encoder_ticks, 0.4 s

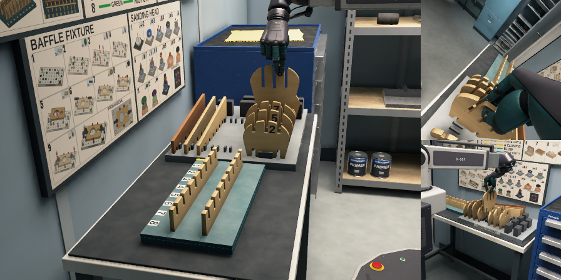R joints 24 89 60 35 -99 -105, 541 -108 237, 0 -1 -100, 11 99 -1, 4, tips 15 38 121, 23 58 122, 7 57 123, -8 28 65, -17 31 57. Torso joints 687. Base. Camera 536 1203 518, 15 -92 -36, -99 -15 -4
2320,3056,60,2450,921,852,4,15,38,121,23,58,122,7,57,123,-8,28,65,-17,31,57,687,0,0,2048

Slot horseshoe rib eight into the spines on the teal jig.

2322,3101,60,2455,881,878,0,17,57,113,22,52,120,6,45,117,-8,29,63,-17,31,57,687,0,0,2048
